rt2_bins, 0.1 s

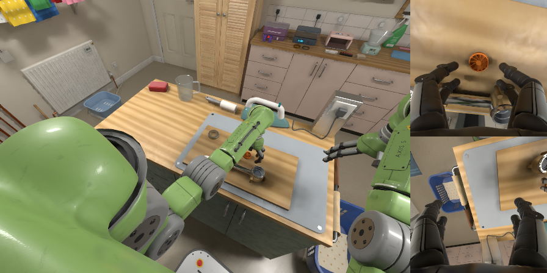R 610 -169 235, 1 1 -100, 0 100 1, 126, tips 18 -74 147, 18 74 147, -18 74 147, -18 -74 147. L 581 158 46, 0 0 -100, 31 -95 0, 74, tips 18 45 147, 18 -45 147, -18 -45 147, -18 45 147. Base. Camera 97 46 726, 52 39 -76, 60 -80 0

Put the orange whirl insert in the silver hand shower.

0 128 128 128 128 128 128 0 128 128 128 128 128 128 128 128 128 128 128 128 128 128 125 128 128 128 147 128 125 128 128 131 128 128 131 128 128 125 128 128 128 128
